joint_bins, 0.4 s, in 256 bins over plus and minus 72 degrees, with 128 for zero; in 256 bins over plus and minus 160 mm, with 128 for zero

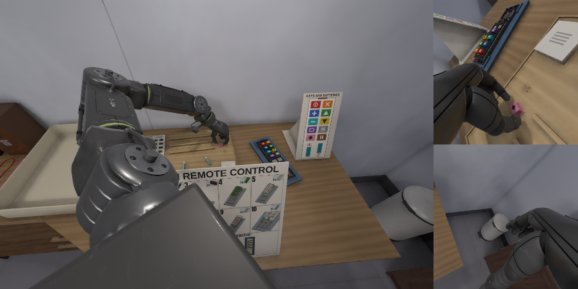R joints 123 49 -98 114 83 -81 66, 505 -160 380, 0 0 -100, 100 0 0, 81, tips 13 -10 103, 18 89 104, 3 89 105, -11 90 102, -24 88 86. L joints 46 87 -78 91 129 -35 -70, 414 449 32, 0 0 -100, -72 70 0, 15, tips 13 -20 104, 13 -59 105, 5 -37 62, -9 -34 56, -18 -33 50. Torso joints 693. Base. Head 53 49. Camera 100 63 599, 39 52 -76, 80 -61 0

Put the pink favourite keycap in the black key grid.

128 128 128 128 128 128 128 255 128 128 128 128 128 128 128 128 128 128 128 128 128 128 128 128 127 128 127 128 128 127 28 128 125 128 128 132 128 128 128 128 128 128 128 128 128 128 128 128 128 128 128 128
